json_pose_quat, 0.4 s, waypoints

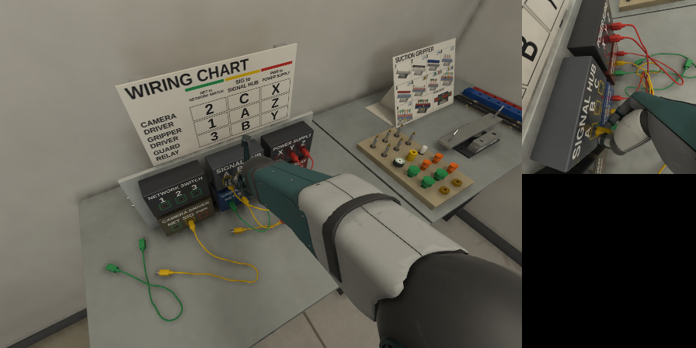R 184 628 162, -37 77 -53, 68 -16 -71, 1, tips 15 36 124, 16 59 125, 7 45 63. Base. Head 53 49. Camera -13 233 698, 40 53 -75, 79 -61 0
{"arm": {"position": [0.184, 0.628, 0.162], "rotation": [0.484, -0.762, -0.429, -0.032], "gripper": 0.001, "thumb": [0.015, 0.036, 0.124], "index": [0.016, 0.059, 0.125], "middle": [0.007, 0.045, 0.063]}, "base": [0.000, 0.000, 0.000], "head": [0.918, 0.849]}

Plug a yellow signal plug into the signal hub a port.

{"arm": {"position": [0.184, 0.635, 0.162], "rotation": [0.485, -0.763, -0.426, -0.035], "gripper": 0.000, "thumb": [0.022, 0.071, 0.105], "index": [0.023, 0.025, 0.105]}}
